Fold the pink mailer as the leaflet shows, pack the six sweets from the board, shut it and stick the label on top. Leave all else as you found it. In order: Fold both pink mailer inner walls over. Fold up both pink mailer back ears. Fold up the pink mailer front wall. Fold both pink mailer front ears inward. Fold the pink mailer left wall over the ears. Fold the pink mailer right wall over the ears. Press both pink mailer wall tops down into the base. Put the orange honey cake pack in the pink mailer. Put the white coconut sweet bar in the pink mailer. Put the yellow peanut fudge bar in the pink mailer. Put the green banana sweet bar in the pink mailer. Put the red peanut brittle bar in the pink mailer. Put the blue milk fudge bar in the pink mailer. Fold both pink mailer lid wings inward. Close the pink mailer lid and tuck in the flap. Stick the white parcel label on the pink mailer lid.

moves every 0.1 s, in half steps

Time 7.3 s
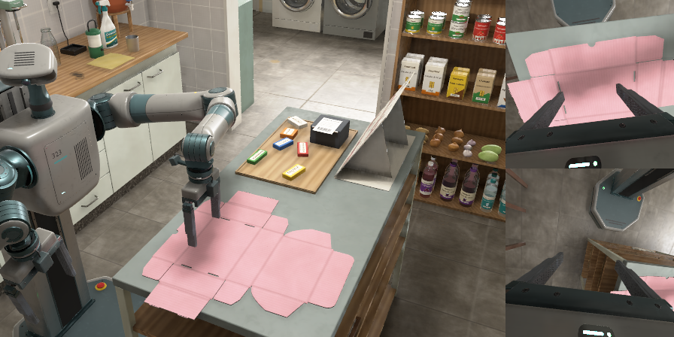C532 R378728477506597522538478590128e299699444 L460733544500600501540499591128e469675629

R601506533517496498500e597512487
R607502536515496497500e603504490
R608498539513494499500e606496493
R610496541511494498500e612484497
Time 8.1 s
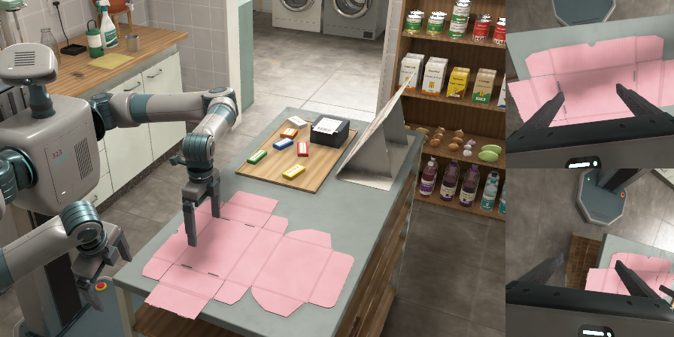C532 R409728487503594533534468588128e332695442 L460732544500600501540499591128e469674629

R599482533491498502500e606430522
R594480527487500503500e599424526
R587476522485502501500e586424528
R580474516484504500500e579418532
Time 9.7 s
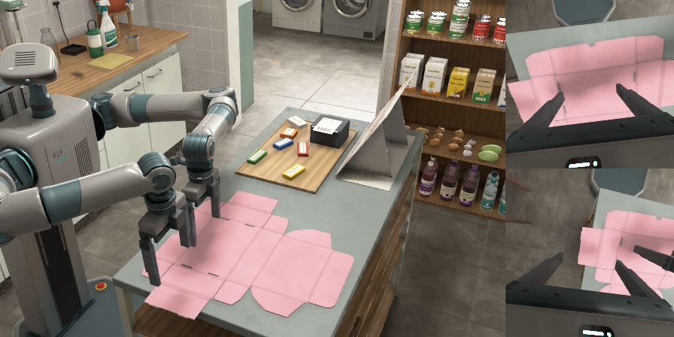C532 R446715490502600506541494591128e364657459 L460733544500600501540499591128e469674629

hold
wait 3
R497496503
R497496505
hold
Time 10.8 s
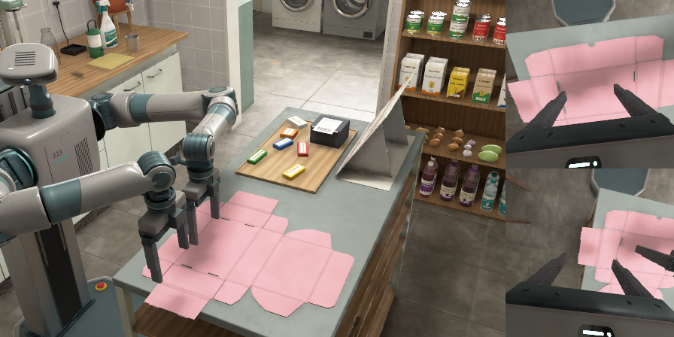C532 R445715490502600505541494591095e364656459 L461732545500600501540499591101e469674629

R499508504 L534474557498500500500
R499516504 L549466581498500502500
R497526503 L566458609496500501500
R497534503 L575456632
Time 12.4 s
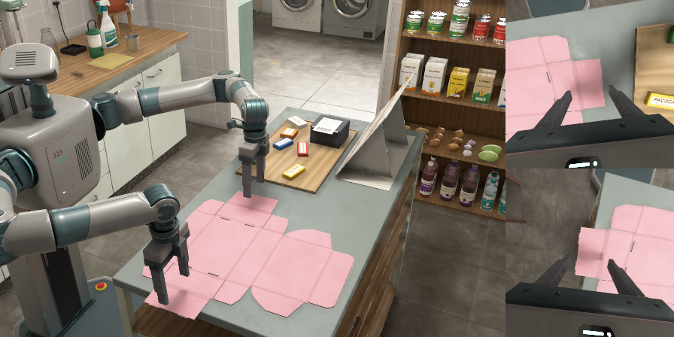C532 R445736491502600505540494591090e365666456 L495736600498600496541505591090e471682684

hold
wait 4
R498498500 L498496502
hold
hold
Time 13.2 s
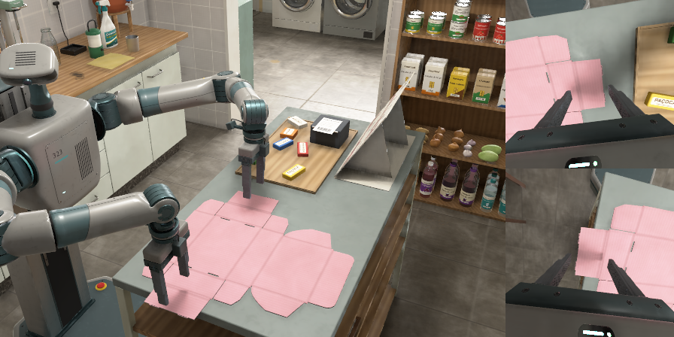C532 R445736491502600505540494591090e365666456 L495736600498600496541505591090e471682684

R496512501 L494512501
R495528503500502498500 L492526498
R493544503 L494544499
R495550503 L496550499
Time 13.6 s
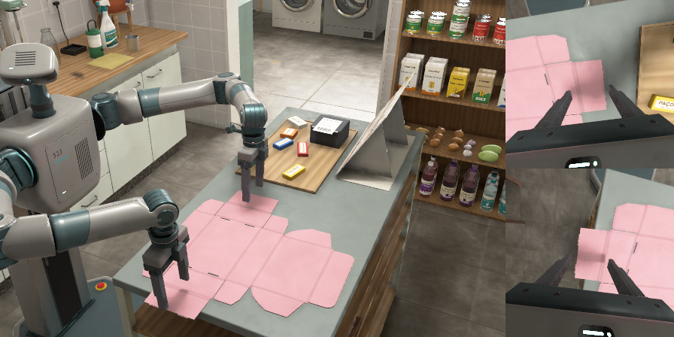C532 R445740491503600506541494591090e365668455 L494740600498600496541505591090e471684684

R497548503 L498546502
R498540502 L498538502
R498528502 L498528502
R498516500 L498520502
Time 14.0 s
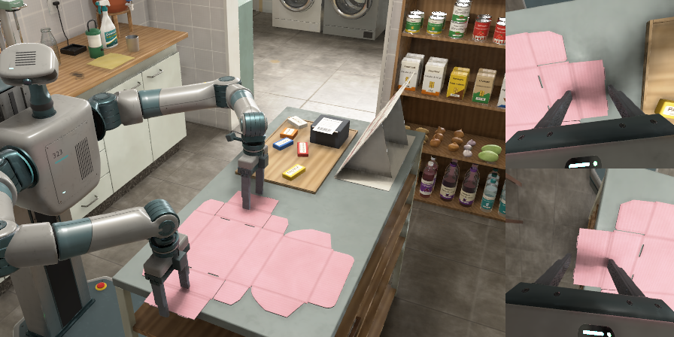C532 R445747491503600506541494591090e365671454 L494747600498600496541505591090e471688684

L498510502
L498504502
hold
hold
R502498509 L493502494
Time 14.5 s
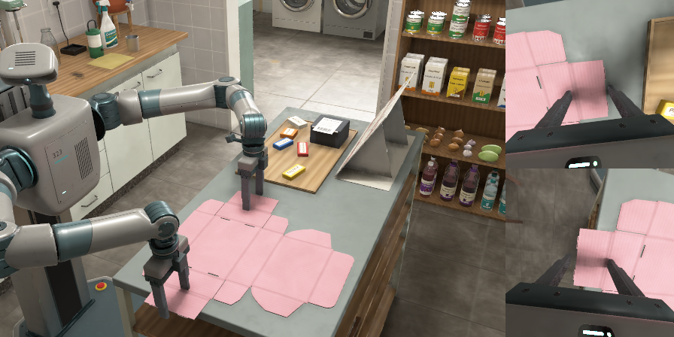C532 R445748491503600506541494591090e365672454 L494747600498600496541504591090e471688684

R506498518 L489502487
R509498523 L486502480
R509498523 L485502476
R505498515 L490500479
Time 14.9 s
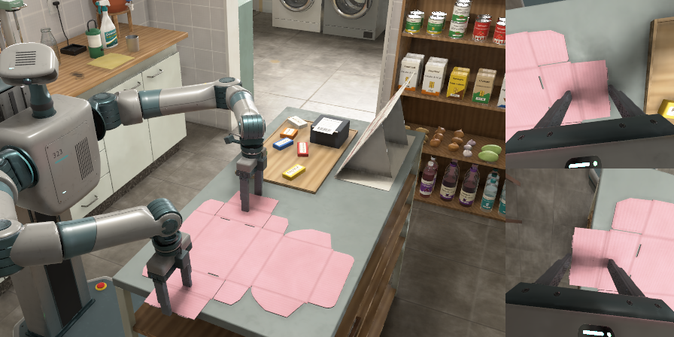C532 R446748494503600505541494591090e367672455 L493747598499600497541503591091e472688683

R502496509500500500500 L493498486
L494494488
R502492511 L494492490
R502490511 L494490492
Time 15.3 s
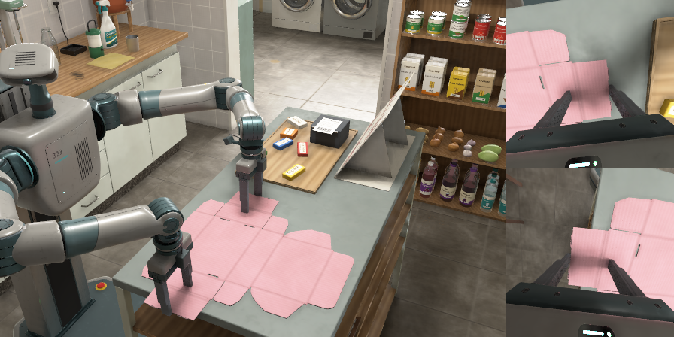C532 R446747493502600504541495591092e368671456 L493747597499600498541503591092e472688681

R499486512 L492488492
R499484512e507490506 L492486492
R501480513 L492482490
R503476513 L492476488
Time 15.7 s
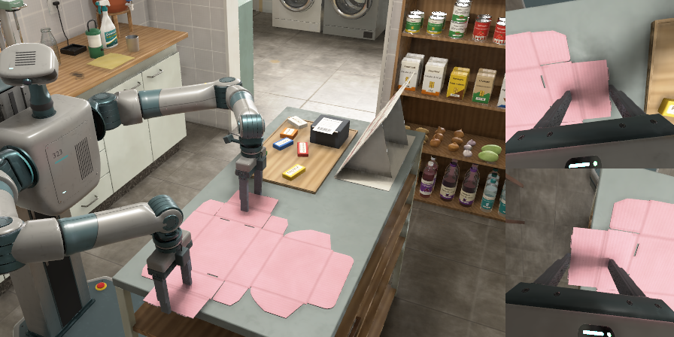C532 R446746494502600504541496591092e367670456 L493746597499600497541503591092e472687682

R505472513 L491470486
R506468518 L489466483
R510464521 L487462477
R512458527 L484458470
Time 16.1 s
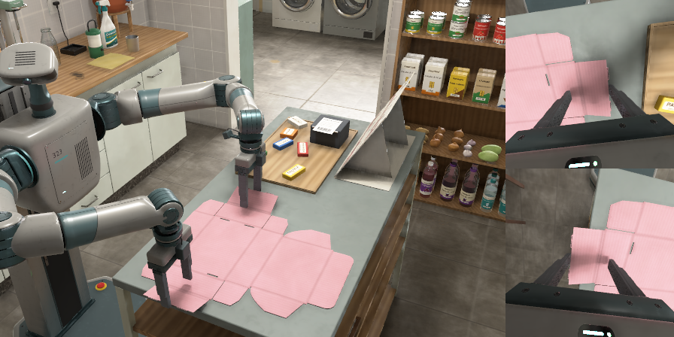C532 R446742494502600504541496591092e368667457 L492742597499600497540503591092e472685680

R515454534 L482454463e503472470
R520452546 L476454453
R525456555 L472456444
R530462566 L468462433
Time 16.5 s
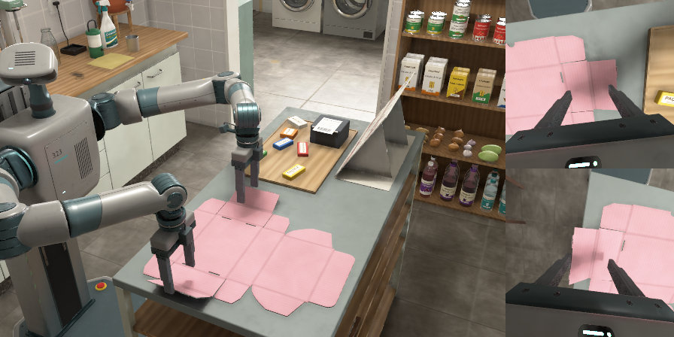C532 R449734500502600504541495591090e372664460 L489734591499600497541503591090e472680675

R530466568e543478534 L470466432
R529474578507500495500e542484532 L465474428491500502500
R530486583512500494500 L461488426488500506500
R531506579516500493500 L463506428484500507500
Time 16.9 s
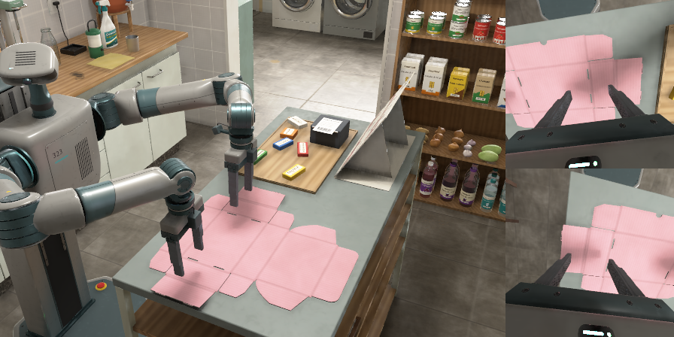C532 R454730511504600507541492591090e377661465 L485730580497600494541507591090e473678667

R532522575518500492500 L465522428482502508500
R529536562518500492500 L471534440482500508500
R523542552516500491500 L475542449482500508500
R516546538514500491500 L480546463484500507500
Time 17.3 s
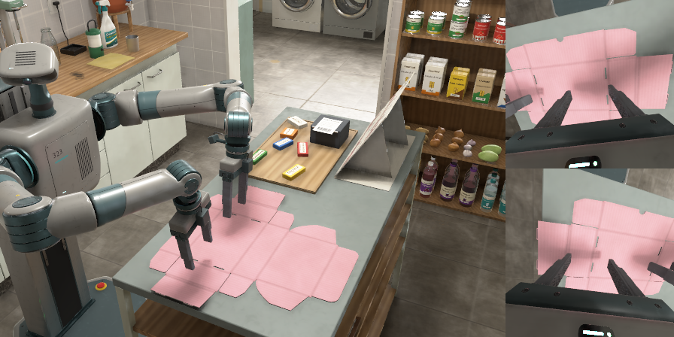C532 R459735522507598516540482590090e382666466 L480734569493599485540517590090e474683663

R510548527514500493500 L486546472485500505500
R507542516512500494500 L491542484487500505500
R504534509509500496500 L494534490
L497520495
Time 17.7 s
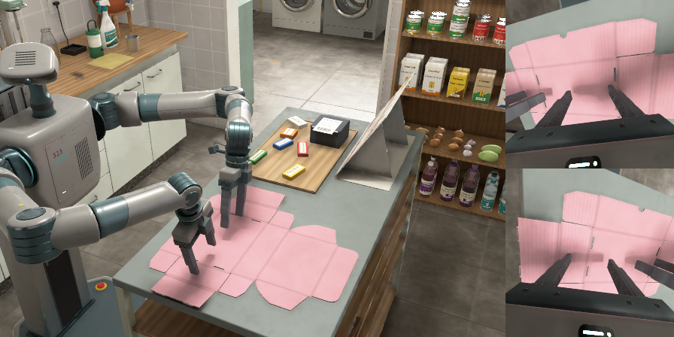C532 R460742525510597523540475588090e382672465 L478741566490597478540524589090e474689664

L498508500
R496488499498500500500e503490505 L500486502502500498500
R493470494493500503500e502474509 L501470506505500497500
R489448483488500506500 L506450518512500494500
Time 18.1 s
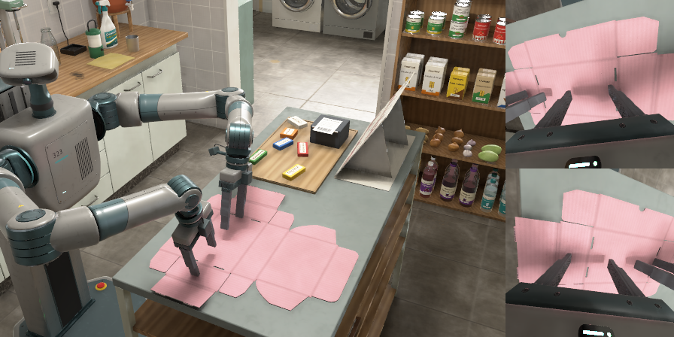C532 R460742525511597523540475588090e382671465 L479741566490597478540524589090e474689664

R484436472484500507500 L511438531516500493500
R478436454482500508500 L518438549518500492500
R472444442480500508500 L524442559518500492500
R472454442484500509500 L524452557516500491500
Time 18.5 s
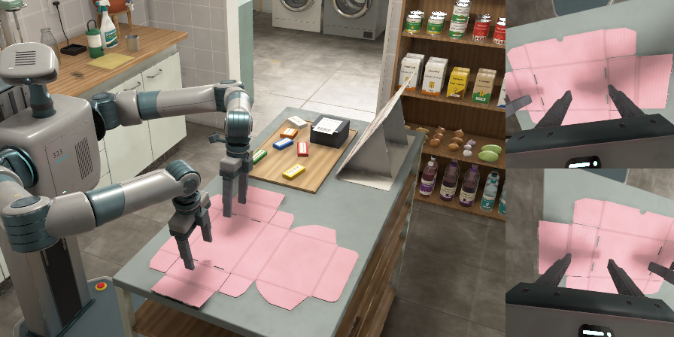C532 R458732519507599514540484590090e380664466 L481732572494599487541515590090e474681664

R477462448486500507500 L526460549513500495500
R492464445 L538464541511500496500
R508462436493500505500e497482505 L555466537509500498500
R540464425496500501500 L583470523
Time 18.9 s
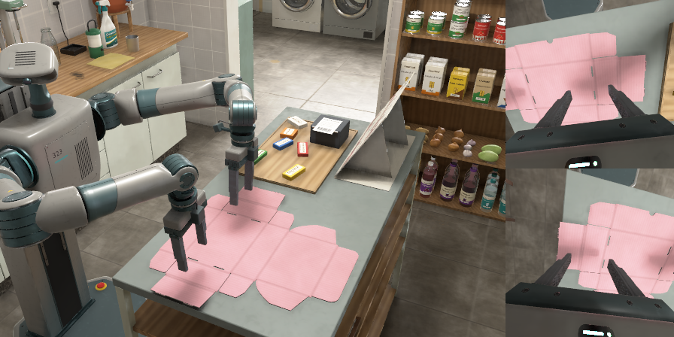C532 R456727510504600508541491591090e378661465 L487726579496600493541508591090e473677665

R567472421498500500500 L605478507500500498500
R588484421502500498500 L617488490496500499500
R592496427 L615494481496500501500
R579500442503500497500 L597498479496500501500
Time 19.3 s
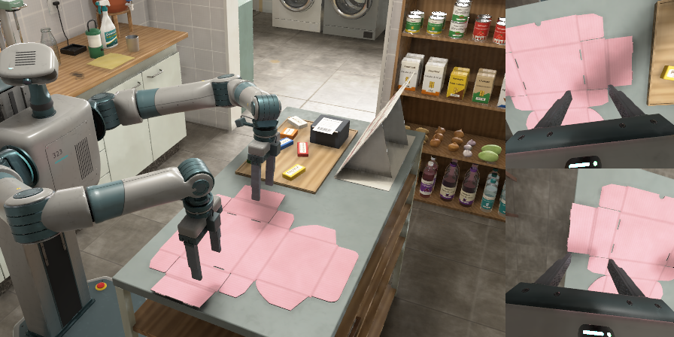C532 R468723497504600509541490591090e383662469 L504724579496600492541509591090e473676660

R559502458 L571498485
R532500475501500496500 L541498491
hold
L504498499498500498500
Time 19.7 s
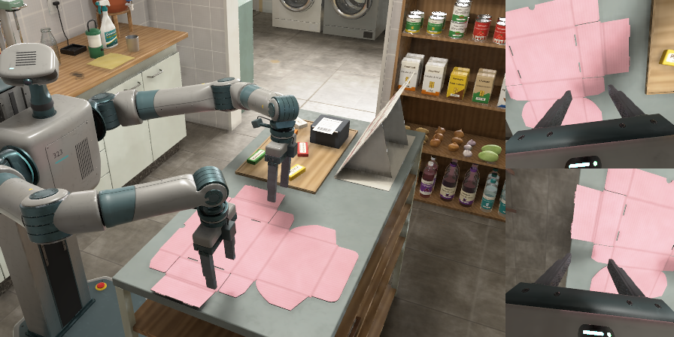C532 R475724492505599510541489591090e388664472 L513724577495600491541510591090e473676654

R500500500
hold
hold
hold
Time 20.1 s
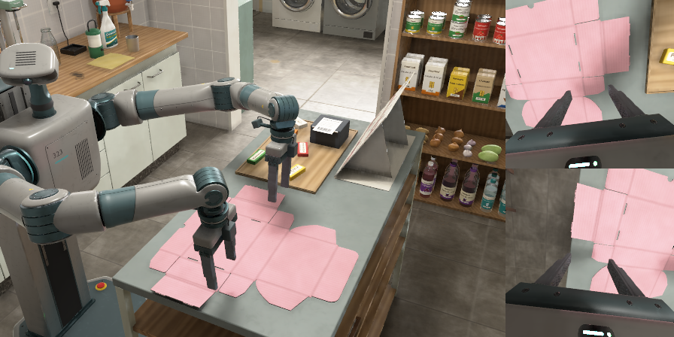C532 R476724492505599510541489591090e388664472 L513724577496599491541510591090e473676654

R481500502 L492500517e498498516
R462504506e476496480 L485502538
R432508511500502500500 L473508574500502500500
R406516518 L460514604
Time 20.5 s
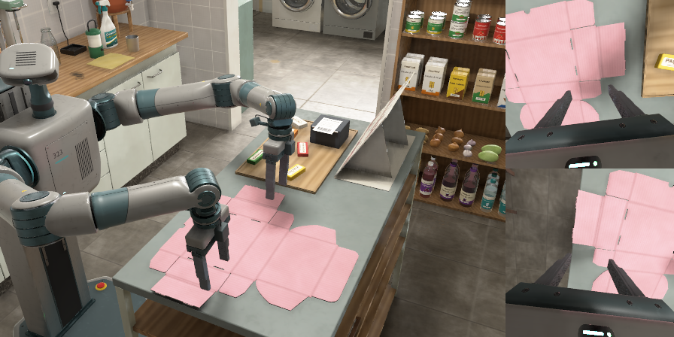C532 R470725492505599510541489591090e384663469 L511725583496600491541510591090e473676660

R388532522500504500500 L448528621
R384548523 L439542624500502500500
R397558522 L439554607
R416560520e451524464 L444560584500502502500
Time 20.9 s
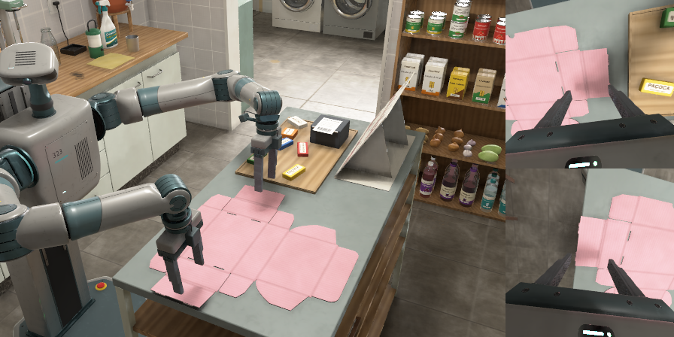C532 R453732496506599509542489590090e371665459 L503731601497600491542510590090e471680682

R441554515 L459558554
R465544510502500502500 L473552531
R480538506 L485550513
R489536504 L493550505
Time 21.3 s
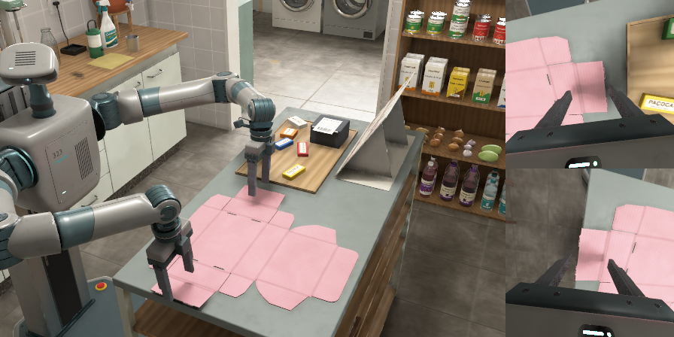C532 R447740497505599510542489590090e366668456 L499740606496599491543510590090e469686690

R494536501 L498546502
R496532501 L500538502
R498524500 L500526502
hold
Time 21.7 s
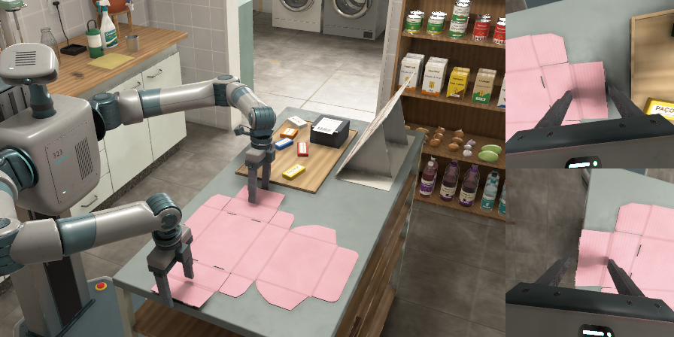C532 R447744497505599510543489590090e367671455 L499746606495599491543510590090e469689691

hold
L498502502
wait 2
R504500509 L495500493
R510500519 L491500484
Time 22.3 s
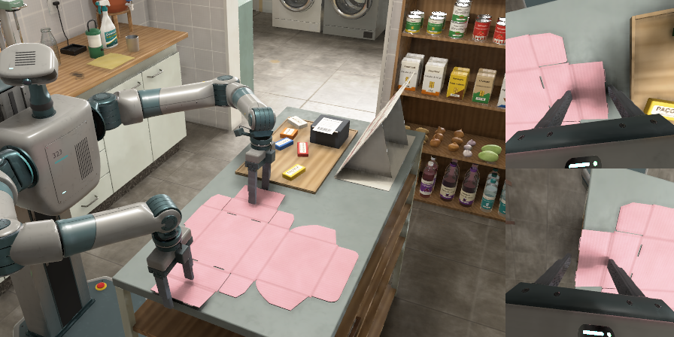C532 R447745497505599510543489590090e367671455 L499746606496600491543510590090e469690691

R513498525 L489500475
R511494525 L490500473
R508492518 L490498479
R504492511 L493496486
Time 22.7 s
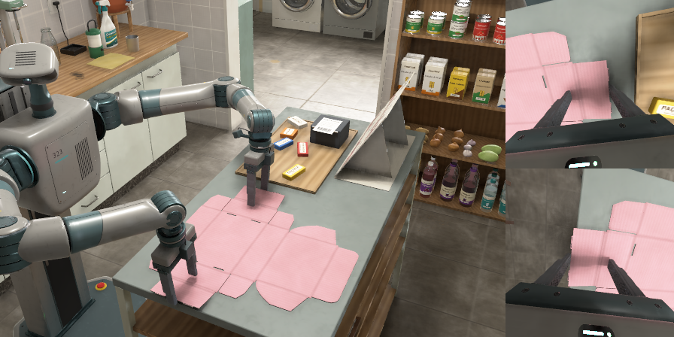C532 R449745501504599509543490590091e370671457 L498746604496600492542509590092e470689688

R504490511 L492492488
R504488511 L494488488
R503484513 L492482488
R503482513 L492476488
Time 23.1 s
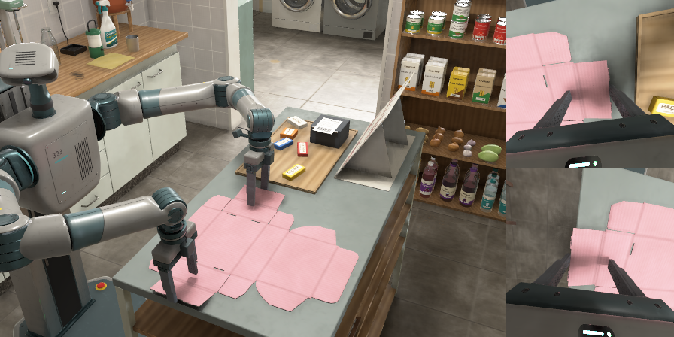C532 R449743501504600508543491590092e370670458 L498745603496600492542509590092e470689688

R505476515 L491470484
R506472518e506484508 L490464481
R507468522 L489460477
R511466525 L485458474496502501500
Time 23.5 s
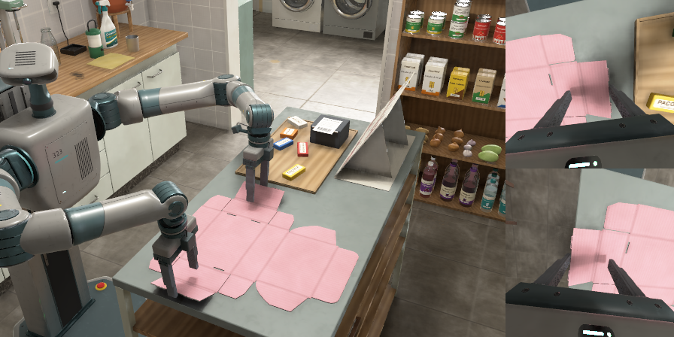C532 R450739502504600508543491590092e371667459 L497740602496600493542508590092e471686686

R510468529 L484460470
R512470529 L484464470
R509478525 L487474475
hold
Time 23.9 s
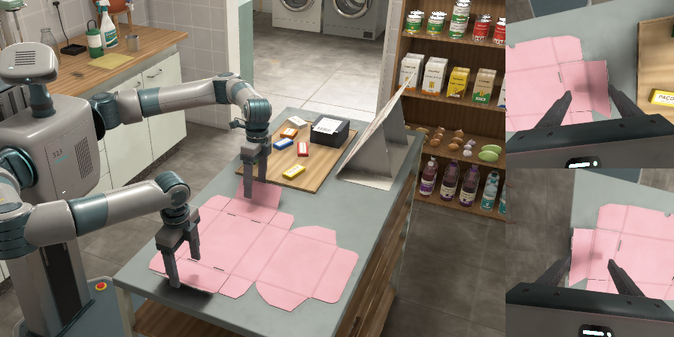C532 R451735505504600509543490590091e373665461 L496735598496600492543509590091e471684683

hold
hold
hold
hold
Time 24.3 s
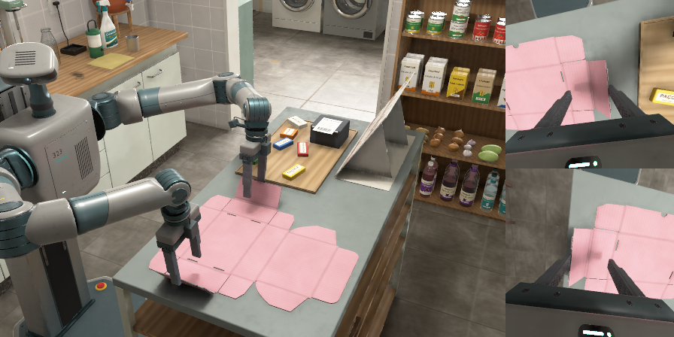C532 R452734506504599509543490590091e373664461 L495734597496600492543509590091e471683683

R504492511496500501500 L491490488503500497500
R510484521491500504500 L485484476507500495500e504476464
R516476537 L478476462509500496500e508474448
R522474546 L474476453e507474444
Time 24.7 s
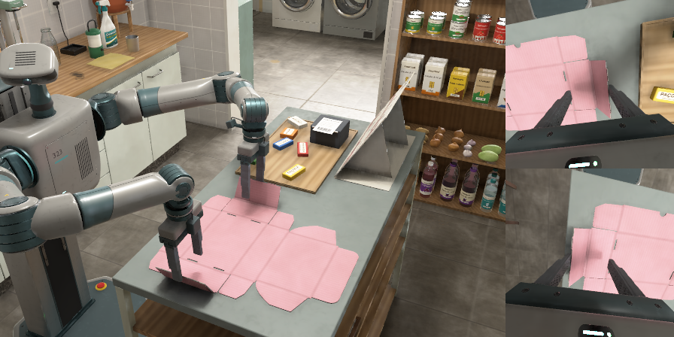C532 R453733509503600506543494590090e377662464 L494732595498600495543506590091e472681679

R528476558502500498500 L468478442500500500500
R530482566507500497500 L464484434493500503500
R531492571512500494500 L462494432488500506500
R531504573514500493500 L462504432484500507500
